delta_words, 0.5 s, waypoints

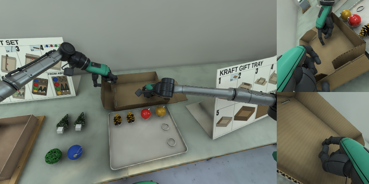R 72 476 411, -2 100 5, -23 -5 97, 0, tips 32 78 94, 29 110 121, 5 41 64, -10 38 59, -22 38 54. L -147 394 424, 11 99 3, -97 12 -20, 27, tips 16 -18 106, 16 -76 108, 6 -43 74, -10 -40 66, -22 -39 59. Base. Head -14 38. Camera 483, 2 72 70, 100 -3 0

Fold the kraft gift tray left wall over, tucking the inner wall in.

R right 2 down 13 near 3 tipnear 3 tipright 1t500500500i501488504m500500500r500499501l500500500 L right 24 up 6 away 6 tipaway 0 open 1t500500500i500500499m500500500r500500501l500500500
